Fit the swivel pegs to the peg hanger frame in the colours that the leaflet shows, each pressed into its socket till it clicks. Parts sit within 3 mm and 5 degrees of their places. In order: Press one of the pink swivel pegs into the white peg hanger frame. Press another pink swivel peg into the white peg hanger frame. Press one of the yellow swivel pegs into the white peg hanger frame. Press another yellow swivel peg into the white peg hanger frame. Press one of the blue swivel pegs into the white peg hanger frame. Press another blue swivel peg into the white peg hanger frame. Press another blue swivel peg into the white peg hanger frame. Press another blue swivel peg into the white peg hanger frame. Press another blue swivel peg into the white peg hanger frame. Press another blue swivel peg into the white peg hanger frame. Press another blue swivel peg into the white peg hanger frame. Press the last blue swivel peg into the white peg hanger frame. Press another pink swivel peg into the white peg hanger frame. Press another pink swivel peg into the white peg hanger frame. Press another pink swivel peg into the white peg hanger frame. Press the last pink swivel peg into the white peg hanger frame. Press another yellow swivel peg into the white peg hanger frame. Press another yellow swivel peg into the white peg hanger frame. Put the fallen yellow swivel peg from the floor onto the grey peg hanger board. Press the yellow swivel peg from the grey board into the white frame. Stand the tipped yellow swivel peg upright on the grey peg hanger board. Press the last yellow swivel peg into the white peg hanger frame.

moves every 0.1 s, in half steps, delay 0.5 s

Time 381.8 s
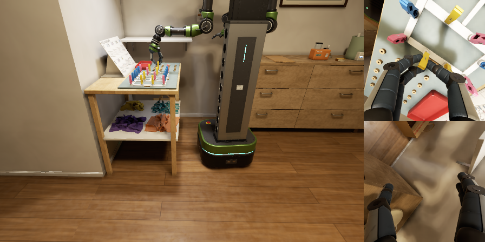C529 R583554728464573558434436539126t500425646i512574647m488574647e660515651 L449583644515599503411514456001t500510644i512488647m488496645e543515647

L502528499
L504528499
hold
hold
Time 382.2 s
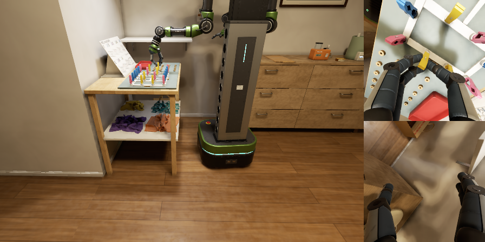C529 R583554728464573558434436539126t500425646i512574647m488574647e660515651 L450585644515599503410515459001t500510644i512488647m488496645e543515647

hold
hold
L503508498t500495498i500508497m500502499
L503506498t500501500i500501500m500501500
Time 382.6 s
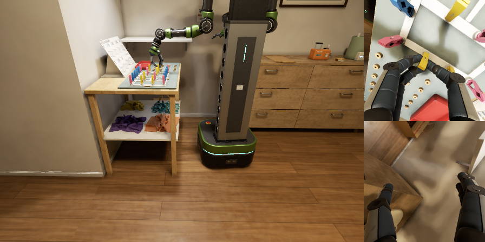C529 R583554728464573558434436539126t500425646i512574647m488574647e660515651 L450589644514599503409514460000t500509644i512488646m488496645e542515647

L503502498t500502500i500499500m500499500
L504498499t500503500i500498500m500497500
L502486499t500503500i500496500m500495500
L502472499t500509501i500492500m500486501
L502444499t500517501i500485500m500477501
L504418499t500515501i500488500m500481501
L512396499m500488501
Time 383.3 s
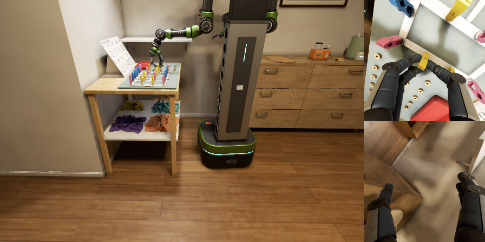C529 R583554728464573558434436539126t500425646i512574647m488574647e660515651 L450589644515599503409514460003t500511644i512486646m488496644e543515647

L523384499m500495501
L545388495
L566400493
L576424491
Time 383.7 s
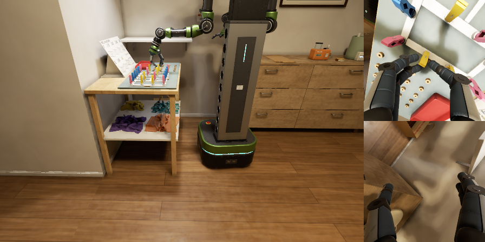C529 R583554728464573558434436539126t500425646i512574647m488574647e660515651 L450585644515599503409514460022t500520645i512479646m488483645e543515647

L575446492
L560466492
L543480495
L524492496
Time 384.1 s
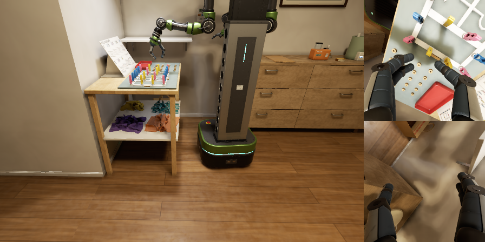C529 R583554728464573558434436539126t500425646i512574647m488574647e660515651 L454566644514599503409514460041t500530645i512471646m488472646e550515646

hold
hold
hold
L502498499
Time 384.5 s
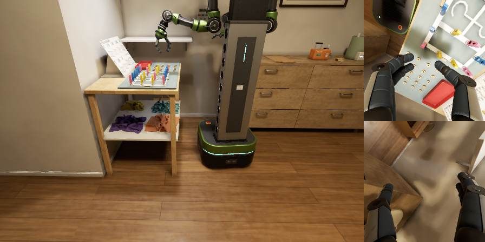C529 R583554728464573558434436539126t500425646i512574647m488574647e660515651 L464557643514599503409514460041t500530645i512471646m488471646e557514646

hold
hold
hold
hold
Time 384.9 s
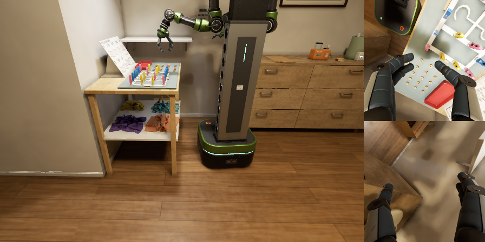C529 R583554728464573558434436539126t500425646i512574647m488574647e660515651 L467556642515599503409514460041t500530645i512471646m488471646e560514646

hold
hold
hold
hold
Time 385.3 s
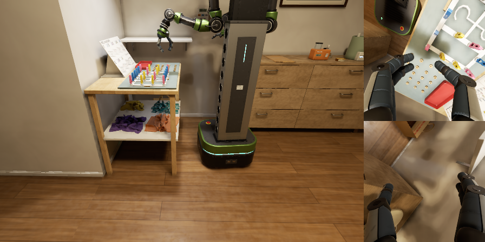C529 R583554728464573558434436539126t500425646i512574647m488574647e660515651 L467556642515599503409515460041t500530645i512471646m488471646e560514646

hold
hold
hold
hold
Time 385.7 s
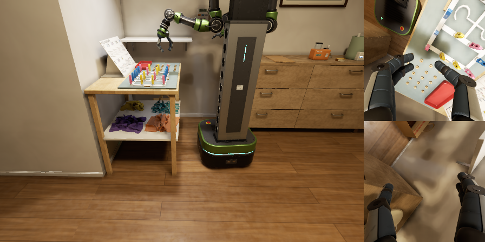C529 R583554728464573558434436539126t500425646i512574647m488574647e660515651 L467556642515599503409515460041t500530645i512471646m488471646e560514646

done
